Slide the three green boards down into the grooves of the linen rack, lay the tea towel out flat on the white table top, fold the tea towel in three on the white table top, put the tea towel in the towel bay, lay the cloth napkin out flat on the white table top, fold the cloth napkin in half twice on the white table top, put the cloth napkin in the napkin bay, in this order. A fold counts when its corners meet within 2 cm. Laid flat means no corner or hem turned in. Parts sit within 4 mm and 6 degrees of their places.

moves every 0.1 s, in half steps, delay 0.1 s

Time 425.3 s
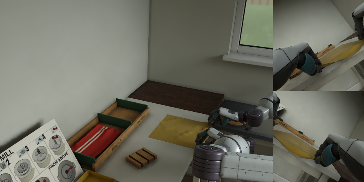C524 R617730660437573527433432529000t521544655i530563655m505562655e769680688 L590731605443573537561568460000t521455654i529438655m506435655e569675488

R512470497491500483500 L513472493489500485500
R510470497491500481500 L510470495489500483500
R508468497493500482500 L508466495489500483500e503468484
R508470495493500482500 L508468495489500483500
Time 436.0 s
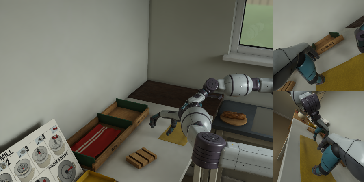C524 R582726664470593480423464447073t521511653i530604655m505604654e728682691 L538726634468593516584536460073t521489653i530395655m506395654e571670499

R500510500 L500512500
R502506500500502500500e506488500 L500506502500504500500
R504504498500506500500 L498504506500506500500
R504500496500510500500 L493502510500510500500
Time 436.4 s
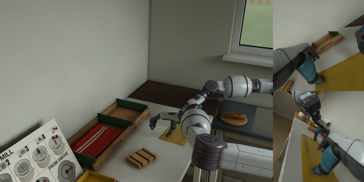C524 R582728664471593480423464447072t521512653i530604655m505604654e728682691 L537729634468593516584536459073t521488653i530395655m506395654e571671499

R507502492500514500500 L491502513500512500500e498496496
R507500490500516500500e522480501 L491502517500516500500
R509502489500518500500 L491502521500520502500
R505498488500520502500 L488502523502522502500
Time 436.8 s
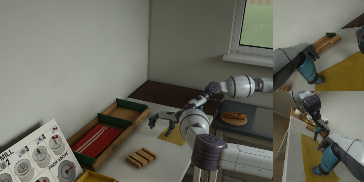C524 R583728662469594483418465455072t521512653i530604655m505604654e733677691 L536729637470594518580535451073t521489653i530395655m506395654e571671499

R507502488500520500500 L490502523502520500500
R509500489500520500500 L492502524502520500500
R507500488500520500500 L492502526502520500500
R507500488500522500500 L492502524502522500500
